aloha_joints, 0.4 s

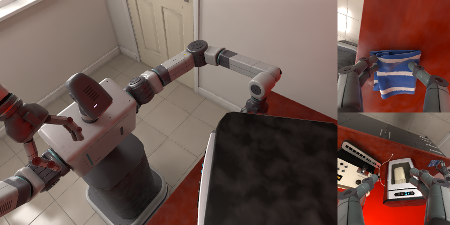R joints 167 46 -64 108 135 -115 -25, 339 -161 1362, 47 17 -87, -34 94 0, 69, tips 0 -44 146, 12 43 146, -12 43 147. L joints 132 80 -105 88 -88 97 24, 563 509 931, 6 2 -100, 96 29 6, 66, tips 0 41 146, 12 -42 147, -12 -42 147. Torso joints 128. Camera 763 -191 1868, -46 42 -78, 75 65 -9
[2.299, 1.402, -1.826, 1.542, -1.530, 1.691, 0.425, 0.52, 0.000, 0.041, 0.146, 0.012, -0.042, 0.147, -0.012, -0.042, 0.147, 2.917, 0.795, -1.109, 1.878, 2.358, -2.006, -0.428, 0.55, 0.000, -0.044, 0.146, 0.012, 0.043, 0.146, -0.012, 0.043, 0.147, 0.128]

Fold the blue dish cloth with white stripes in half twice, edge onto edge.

[2.308, 1.427, -1.798, 1.537, -1.487, 1.709, 0.407, 0.53, 0.000, 0.041, 0.146, 0.012, -0.042, 0.147, -0.012, -0.043, 0.146, 2.919, 0.794, -1.108, 1.877, 2.359, -2.007, -0.427, 0.55, 0.000, -0.044, 0.146, 0.012, 0.043, 0.146, -0.012, 0.043, 0.147, 0.127]
